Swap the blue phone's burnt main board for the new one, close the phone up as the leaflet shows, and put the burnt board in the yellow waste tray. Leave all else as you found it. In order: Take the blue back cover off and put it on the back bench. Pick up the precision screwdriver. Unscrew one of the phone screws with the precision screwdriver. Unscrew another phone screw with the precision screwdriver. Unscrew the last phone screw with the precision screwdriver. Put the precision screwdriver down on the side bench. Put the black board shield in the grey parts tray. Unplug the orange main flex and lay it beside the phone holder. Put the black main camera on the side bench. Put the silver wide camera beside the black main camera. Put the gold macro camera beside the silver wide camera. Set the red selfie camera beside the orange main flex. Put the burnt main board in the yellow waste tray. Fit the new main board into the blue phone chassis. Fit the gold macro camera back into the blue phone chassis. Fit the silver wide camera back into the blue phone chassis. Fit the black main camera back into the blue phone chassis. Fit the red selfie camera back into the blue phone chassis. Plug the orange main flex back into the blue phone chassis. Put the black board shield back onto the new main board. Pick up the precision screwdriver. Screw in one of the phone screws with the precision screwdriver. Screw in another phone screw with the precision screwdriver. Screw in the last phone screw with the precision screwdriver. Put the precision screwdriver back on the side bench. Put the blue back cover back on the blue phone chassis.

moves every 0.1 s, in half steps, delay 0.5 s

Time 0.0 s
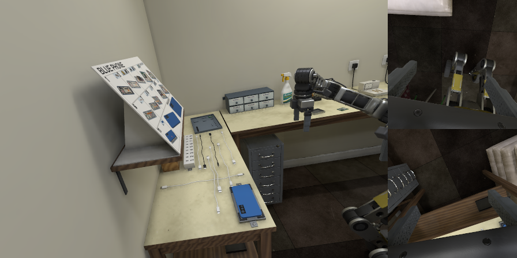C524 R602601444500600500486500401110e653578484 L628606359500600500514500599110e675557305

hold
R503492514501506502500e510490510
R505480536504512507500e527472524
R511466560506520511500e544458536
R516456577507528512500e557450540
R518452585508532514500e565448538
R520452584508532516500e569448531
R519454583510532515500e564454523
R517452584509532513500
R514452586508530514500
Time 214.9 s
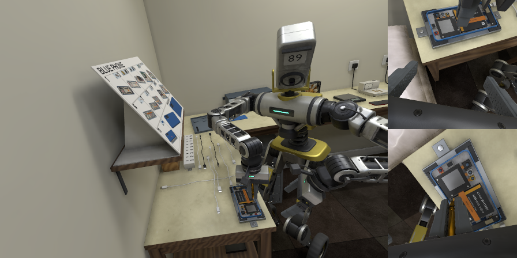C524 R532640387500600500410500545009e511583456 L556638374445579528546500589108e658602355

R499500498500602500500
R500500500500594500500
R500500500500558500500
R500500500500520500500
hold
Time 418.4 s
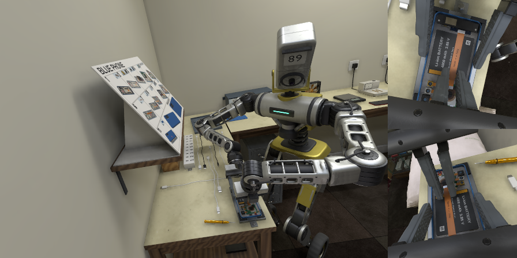C524 R525646395503557418400500496068e492613505 L527648390499593537600500504011e599593356

hold
hold
L499500498
hold
L500498500
L500498500
L500498500
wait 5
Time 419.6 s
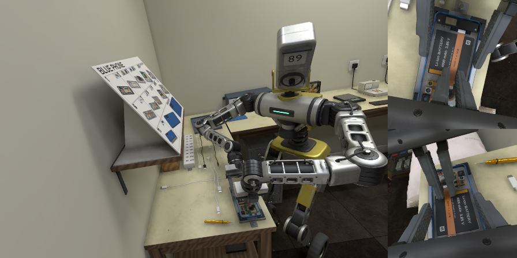C524 R525646395503556417400500496068e492613505 L527647389499593537600500504011e599593356

hold
L499494498
L500484496
L499470489
L499460480
L498454474
L490456473
L464466479
L436478486
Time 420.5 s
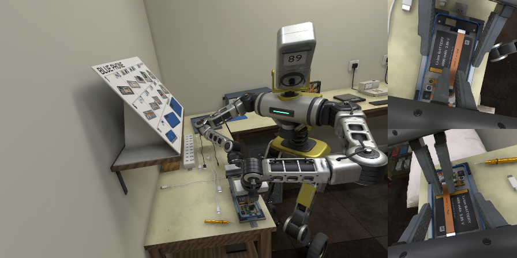C524 R525646395503556417400500496068e492613505 L527644388499593537600500504011e599592356

L424496497
L423514505
L438530508
L457544509
L477556512e480518522
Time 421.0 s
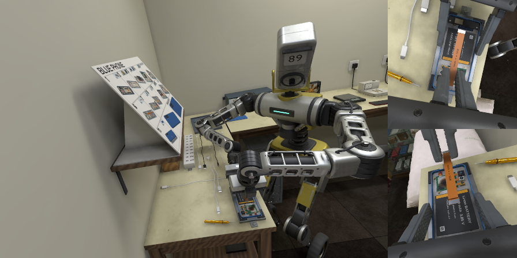C524 R525646395503556418400500496068e492613505 L520633382499593538600500504011e592587360

L492558518
L498546513
R499508503 L501536506
L501522502
L500512500
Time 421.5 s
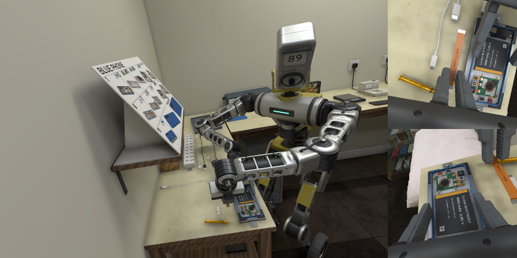C524 R525646395503556417400500496068e492613505 L506642385499593537600499504011e578590372

hold
L500502500
hold
hold
hold
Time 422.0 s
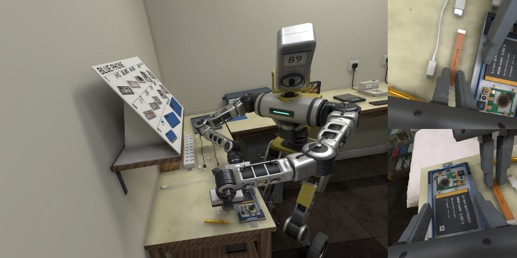C524 R525646395503557418400500496068e492613505 L506651387499593537600500504011e578595372

L500502500
hold
L499502498
L497502499
L498502501
L500502500
R500508500 L500502500
L500504500
hold
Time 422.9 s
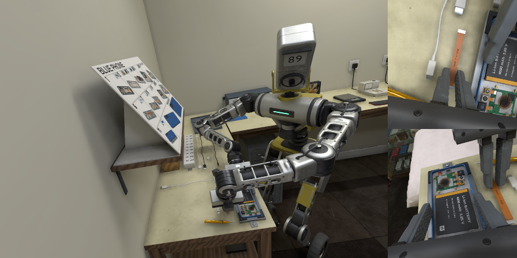C524 R525646395503557418400500496068e492613505 L505651387499593537600500504011e578595372

L500500500
hold
hold
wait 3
L499500498500500500504
R498510501
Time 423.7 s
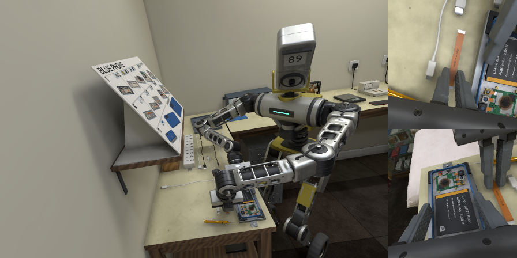C524 R525646395503557418400500497068e492613505 L505651387499593537600500504011e578595372

L500500500500500500507
hold
hold
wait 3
L499492498
L498484496500502500500
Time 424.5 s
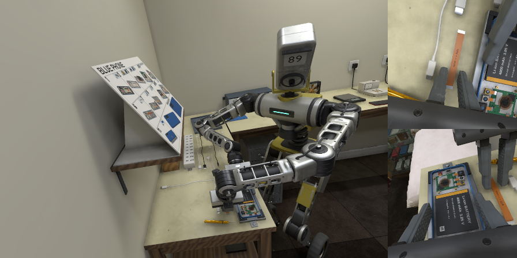C524 R525646395503556417400500496068e492613505 L505651387499593537600500504018e578595372

L501478493496508502500
L504476491494516501500
L509478486489522501500
L512480484486528503500
L517482482486532503500
L518484479486530503500
L517488482485530501500
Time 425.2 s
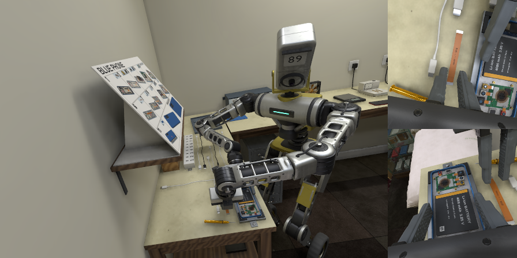C524 R525646395503556417400500496068e492613505 L506646385501594534600501496018e578592372

L517492484486530503500
L514496488486530508500
L511500492488528511500e521484480
L508500494487526514500
L506500494487526514500
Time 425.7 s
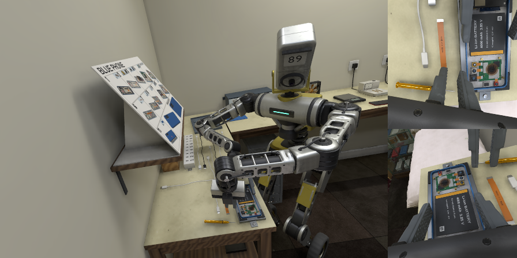C524 R525646395503556417400500496068e492613505 L510642380506598520595501470018e579588370

R501508502 L507502496487528514500
L509502495488528516500
L508500494488526516500
L506500494486526516500
R498508501 L505502497485526515500
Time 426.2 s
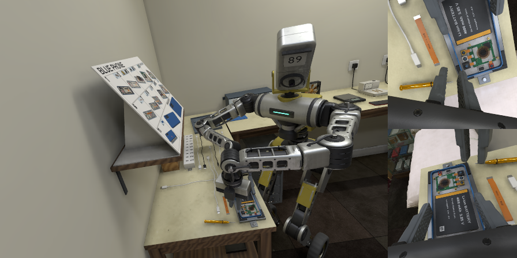C524 R525646395503556417400500496068e492613505 L513641378499600506583504445018e586585365

L505502497487528514500
R498510501 L504500495488528516500
L504500495488526516500
L503502496487526514500
L501504497487526514500
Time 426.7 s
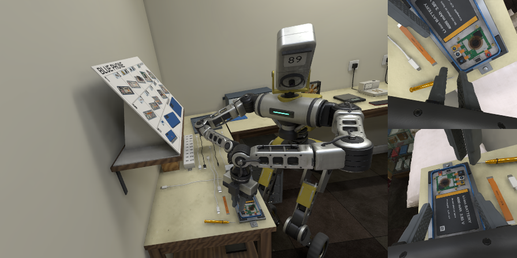C524 R525646395503557418400500496068e492613505 L516641377484599495565506424018e593584359

L501502497488528516500
L501502497488528516500
L500506500491528516500
L497510504495528516500e530506488
L498514505497526515500
